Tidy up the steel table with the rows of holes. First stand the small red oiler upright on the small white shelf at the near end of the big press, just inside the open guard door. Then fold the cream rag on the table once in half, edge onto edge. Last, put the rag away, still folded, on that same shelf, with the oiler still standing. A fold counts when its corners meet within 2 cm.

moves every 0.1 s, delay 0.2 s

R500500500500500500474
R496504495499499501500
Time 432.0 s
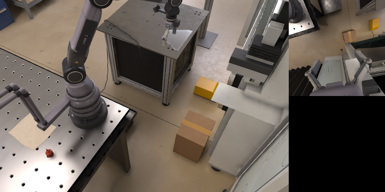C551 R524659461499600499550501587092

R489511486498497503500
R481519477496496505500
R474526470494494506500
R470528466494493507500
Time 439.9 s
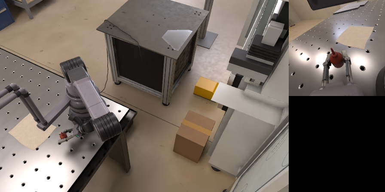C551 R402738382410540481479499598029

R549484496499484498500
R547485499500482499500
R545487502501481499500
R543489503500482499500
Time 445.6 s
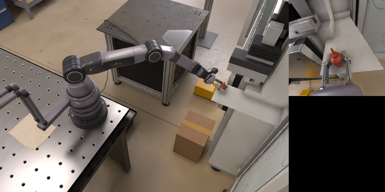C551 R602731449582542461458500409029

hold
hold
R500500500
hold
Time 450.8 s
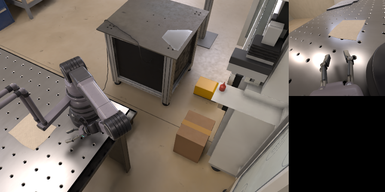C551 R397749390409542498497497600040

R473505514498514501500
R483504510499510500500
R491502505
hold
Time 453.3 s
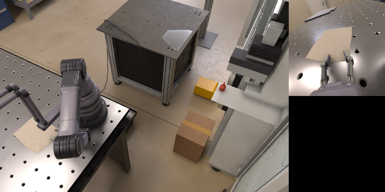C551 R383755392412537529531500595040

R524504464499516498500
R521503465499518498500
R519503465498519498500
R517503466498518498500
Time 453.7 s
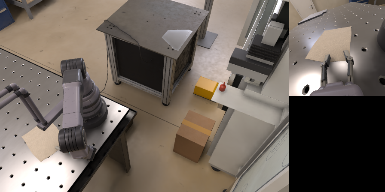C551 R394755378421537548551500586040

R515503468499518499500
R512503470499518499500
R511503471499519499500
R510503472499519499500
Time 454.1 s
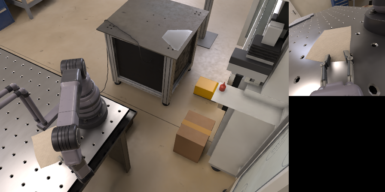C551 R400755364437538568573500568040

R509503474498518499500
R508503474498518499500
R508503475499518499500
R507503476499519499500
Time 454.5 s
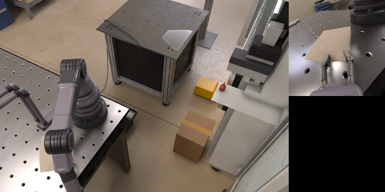C551 R404755353458538582589500546040

R506503477499518500500
R505503482499514500500
R504501488499510499500
R503492495
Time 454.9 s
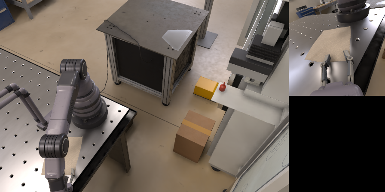C551 R407755343480538591598500521040

R502482502498499500500
R504479510497492499500
R506482518497486498500
R507486521498483497500
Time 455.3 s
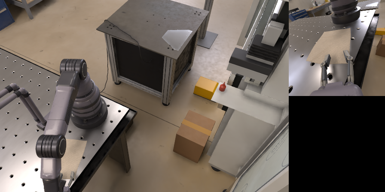C551 R407750342484540590598500518040

R507490522498482497500
R507493522497483497500
R507494521497483497500
R507495521497483498500
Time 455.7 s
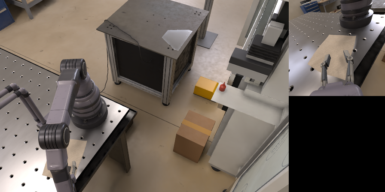C551 R410745351464544582591497542040

R507497521497483498500
R507498522497483497500
R507499522498483497500
R507500521498483498500
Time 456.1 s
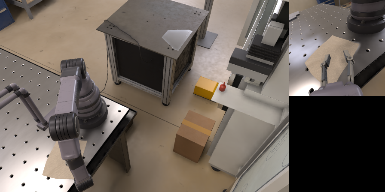C551 R413743361446549568576496564040

R507501521497483498500
R507502522497484497500
R507503522497483497500
R507504521497483498500
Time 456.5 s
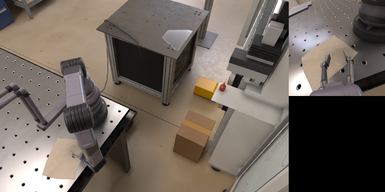C551 R416743370432554550557496582040

R507504521497483498500
R507505522497483497500
R506505521498484497500
R505503517499487498500
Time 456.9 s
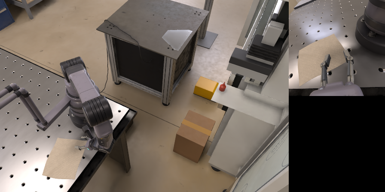C551 R419745380424559528533499594040

R504502512499492499500
R502501506499496499500
hold
hold
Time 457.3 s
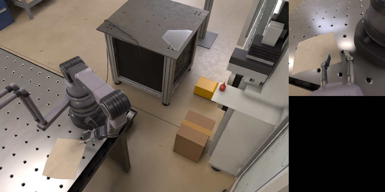C551 R421746386422561514517500599040

R497513501500497500488
R495525503500495500500
R497520503
R500510500500499500500
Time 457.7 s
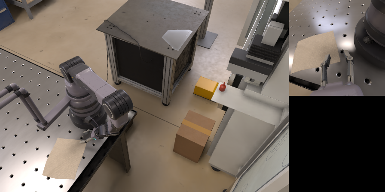C551 R420750387422562511514500599039

R500505500
R500504500
hold
hold
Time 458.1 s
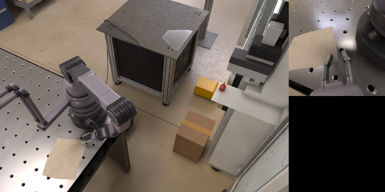C551 R420754387421561509512500599028

R500504500501500499472
hold
hold
hold
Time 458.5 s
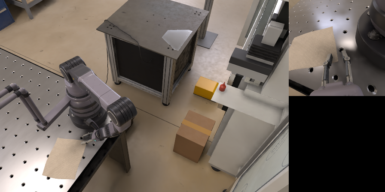C551 R420754387421561509512501599026

R501504500
hold
hold
hold
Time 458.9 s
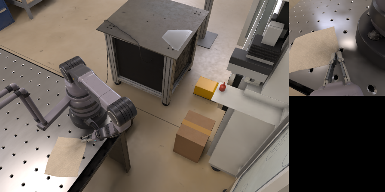C551 R420754387421561509512500599002

hold
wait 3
R500497498
R500490496
R499483493
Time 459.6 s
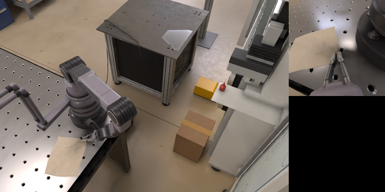C551 R420754387421561509512500599001

R499479489
R498478483
R498479479
R498482475
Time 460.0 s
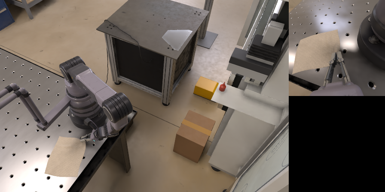C551 R420746383422562510512500599001

R497486471
R497491469
R497496467
R497502466
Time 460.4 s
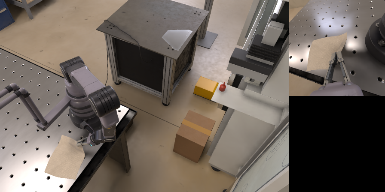C551 R419739372422562510512499599001

R497507467
R498510470
R498512474
R498511480
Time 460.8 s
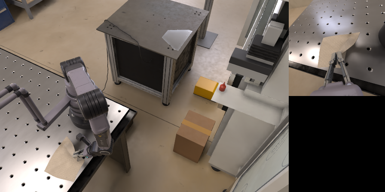C551 R417741357422562510512499599001

R499509487
R500505494
hold
hold
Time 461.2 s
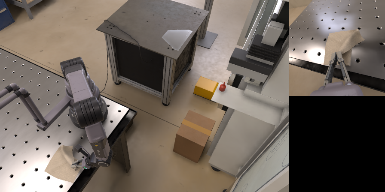C551 R417745349422562510512499599001

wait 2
R499502495499503500500
R498504490500506500500
R498506485500509500500
R498508482500512500500
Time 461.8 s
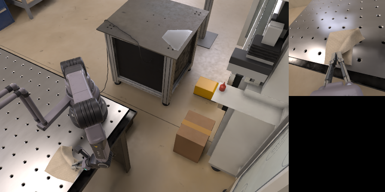C551 R417746348422562512515500599001

R497509482500512500500
R498510483500510500500
R498510488500507500500
R498509493
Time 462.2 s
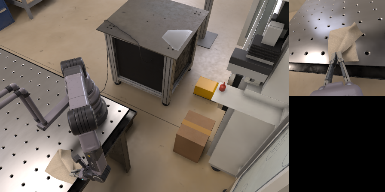C551 R415749341425561525531500595001

hold
hold
hold
R500500500500500500518
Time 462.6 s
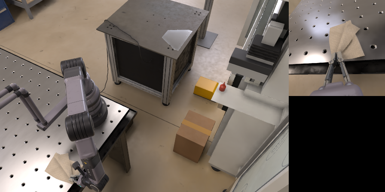C551 R415752338426561528535500594001

hold
hold
hold
hold
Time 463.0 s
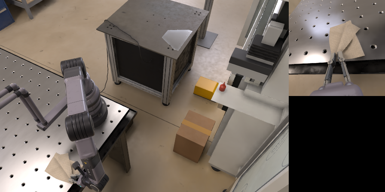C551 R415752338426561528535500594014

hold
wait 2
R500498500
R500492499
R500486500500501500500
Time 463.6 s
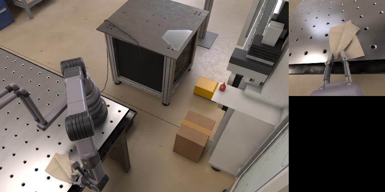C551 R415752338426561528535500594020

R497482505500505501500
R493482512501510501500
R490487518501513501500
R489494521501515502500
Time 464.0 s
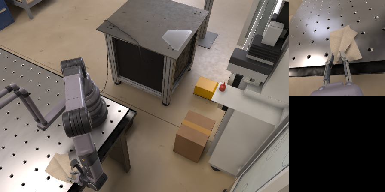C551 R413745340428561534542500591020

R489497521501515502500
R489498521501515502500
R492499517501513501500
R494500512501509501500
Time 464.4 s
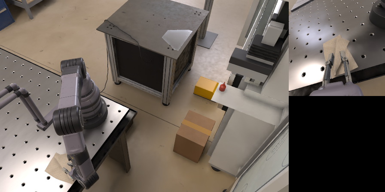C551 R409743349436558550561500579020

R497500506
R499500502
R500500500500501500500
hold
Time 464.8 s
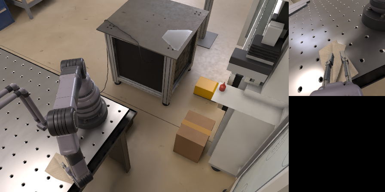C551 R407743353440557555568500574020

hold
R498501504500503500503
R497503509499508499500
R495504513499513499500
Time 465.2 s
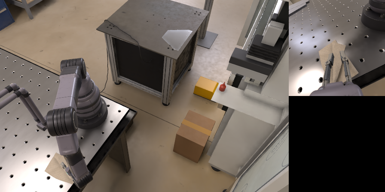C551 R407743353441557557570500572020

R494505516499516499500
R494506518498517499500
R494507519498517499500
R494508518498517499500
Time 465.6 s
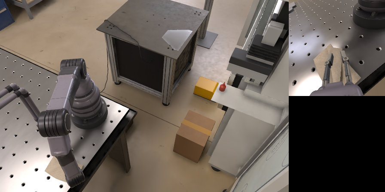C551 R404745360456560567584500555023

R494511517499516499500
R496514510499510499500
R498516503
R500513500500501500500
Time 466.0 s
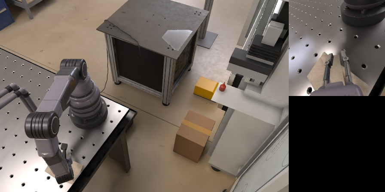C551 R402750367472562574594500535023

R500509500
R500505500
R500503500
hold
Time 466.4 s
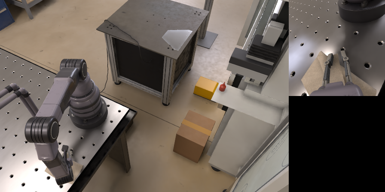C551 R402754367473561574594500534023

hold
R500503500500500499477
hold
hold
hold
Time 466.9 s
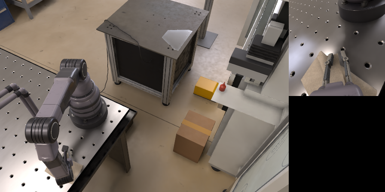C551 R402754367473561574594500534016

hold
hold
hold
hold
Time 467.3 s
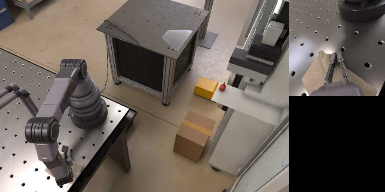C551 R402754367473561574594500534001

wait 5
R499496499499499500500
R497489497499497500500
R494483494500492500500
R490480491500486500500
